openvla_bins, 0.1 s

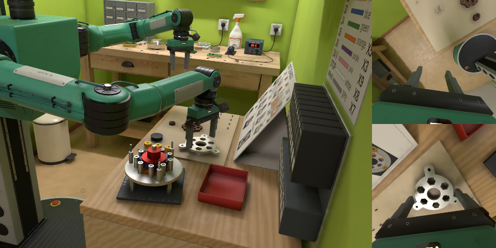R 52 50 1031, -5 91 40, -69 26 -68, 110. L -29 -254 1354, -6 91 41, -84 17 -52, 60. Camera 503, 6 -91 -41

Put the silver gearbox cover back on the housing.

128 129 128 128 128 128 254 128 128 128 128 128 128 140
